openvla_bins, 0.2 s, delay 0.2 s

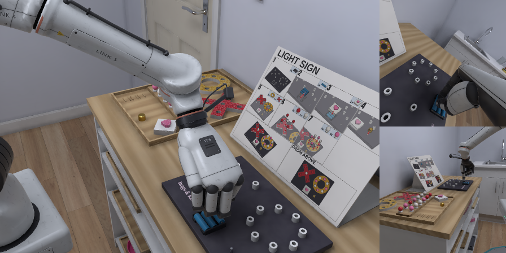R 62 177 788, 0 84 55, 47 48 -74, 0, tips 21 54 177, 24 71 178, 9 62 105, -14 57 94, -30 55 85. Base. Camera 639, 0 -84 -54

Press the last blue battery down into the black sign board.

128 128 128 128 128 128 0 128 133 127 129 123 126 128 128 125 128 128 126 129 129 125 128 128 128
